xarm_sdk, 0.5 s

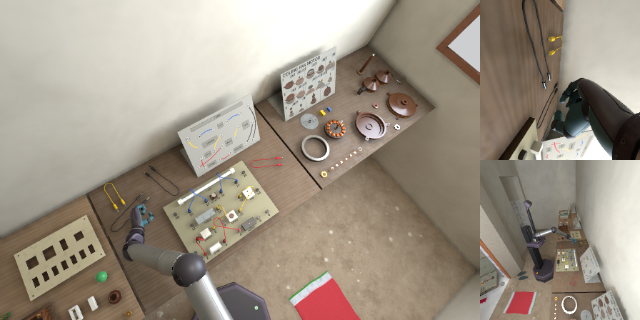R 713 227 77, 45 -67 -59, 83 56 0, 9, tips 18 30 107, 18 64 108, 6 44 74, -10 40 66, -21 39 59. Base. Camera 355 14 1323, 35 -20 -91, -31 -95 9
arm.set_servo_cartesian([712.7, 226.6, 76.7, 179.9, 53.6, 124.0])
arm.set_gripper_position(79)
arm.move_thumb(17.8, 29.9, 106.8)
arm.move_index(17.5, 64.0, 108.2)
arm.move_middle(6.4, 43.5, 73.7)
arm.move_ring(-10.0, 40.1, 65.7)
arm.move_little(-21.5, 39.4, 59.2)
base.move(0.0, 0.0, 0.0)

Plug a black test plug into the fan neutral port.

arm.set_servo_cartesian([783.1, 245.9, 40.6, 179.4, 53.1, 124.0])
arm.set_gripper_position(83)
arm.move_thumb(17.8, 29.8, 106.8)
arm.move_index(17.5, 63.6, 108.1)
arm.move_middle(6.4, 43.4, 73.4)
arm.move_ring(-10.0, 40.8, 65.0)
arm.move_little(-21.1, 39.2, 59.3)
base.move(0.1, -0.1, 0.0)
